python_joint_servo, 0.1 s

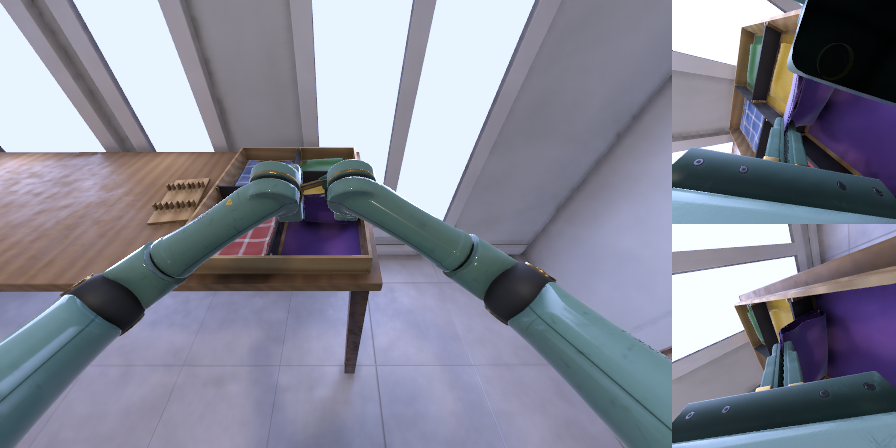R joints 77 9 -59 92 46 -105 4, 688 -18 124, 80 3 -60, -60 4 -80, 3. L joints 75 21 -56 100 49 -103 1, 686 92 123, 80 -2 -60, -60 -5 -80, 3. Torso joints 189. Base. Head 0 42. Camera 220 0 448, 74 0 -67, 0 -100 0
right.servo_j([1.346, 0.160, -1.036, 1.598, 0.799, -1.825, 0.064])
right.gripper.move(0.003)
left.servo_j([1.302, 0.362, -0.984, 1.751, 0.855, -1.793, 0.017])
left.gripper.move(0.003)
torso.move(0.189)
base.move(0.000, 0.000, 0.000)
head.move(0.000, 0.732)

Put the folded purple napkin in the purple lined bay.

right.servo_j([1.343, 0.161, -1.042, 1.587, 0.789, -1.806, 0.058])
right.gripper.move(0.000)
left.servo_j([1.299, 0.363, -0.988, 1.741, 0.847, -1.775, 0.010])
left.gripper.move(0.000)
head.move(0.002, 0.733)
